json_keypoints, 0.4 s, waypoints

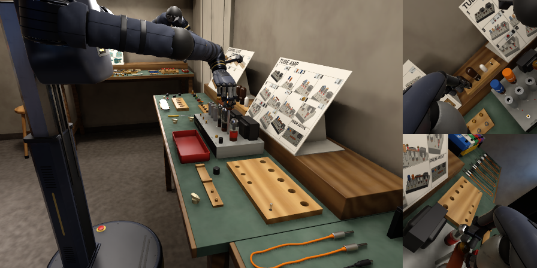R 564 31 179, 3 -10 -99, 25 -96 11, 9, tips 6 33 123, 24 58 125, 6 56 124, -10 43 56, -22 42 51. L 458 330 313, 0 0 -100, -100 0 0, 96, tips 15 12 123, 21 -106 124, 4 -106 125, -13 -107 122, -28 -104 102. Base. Camera 401 -915 450, 5 92 -38, 100 -6 0
{"right": {"points": [560.4, 43.3, 298.2, 560.8, 44.8, 177.3, 568.0, 16.7, 180.5], "thumb": [5.7, 33.2, 123.0], "index": [23.8, 58.5, 125.3], "middle": [6.1, 56.4, 124.2], "ring": [-10.0, 43.2, 55.7], "little": [-21.9, 42.2, 50.7]}, "left": {"points": [457.7, 329.6, 433.5, 399.8, 329.7, 313.4, 515.8, 329.7, 313.5], "thumb": [15.0, 12.0, 123.1], "index": [21.1, -105.7, 124.2], "middle": [4.0, -106.2, 125.3], "ring": [-12.6, -106.9, 121.5], "little": [-28.2, -104.4, 102.2]}, "base": [0.0, 0.0, 0.000]}

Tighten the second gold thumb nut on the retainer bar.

{"right": {"points": [561.4, 44.6, 299.4, 559.3, 53.6, 177.8, 569.5, 11.5, 182.3], "thumb": [12.6, 23.6, 124.2], "index": [24.0, 66.0, 125.3], "middle": [6.1, 66.6, 125.4], "ring": [-10.3, 42.6, 55.9], "little": [-21.4, 41.8, 51.0]}, "left": {"points": [458.5, 329.6, 433.5, 400.5, 329.6, 313.5, 516.5, 329.6, 313.5]}, "base": [0.1, 0.0, 0.000]}
